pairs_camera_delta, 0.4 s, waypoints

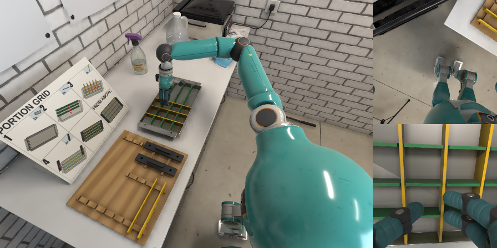R -94 -112 918, -5 70 72, -25 69 -68, 20, tips 0 -21 145, 12 17 146, -12 17 146. L -48 269 264, -2 62 78, -9 -78 62, 126, tips 0 75 145, 12 -74 147, -12 -74 147. Base. Camera 730, 2 -62 -79

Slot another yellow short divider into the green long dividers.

R: position x=-18 y=+92 z=-114 rotation rx=+0.3 ry=-14.0 rz=-18.0 grip=+1 thumb thumb_x=+0 thumb_y=+1 thumb_z=+1 index index_x=+0 index_y=+1 index_z=+1 middle middle_x=+0 middle_y=+1 middle_z=+0 | L: position x=+0 y=+0 z=+0
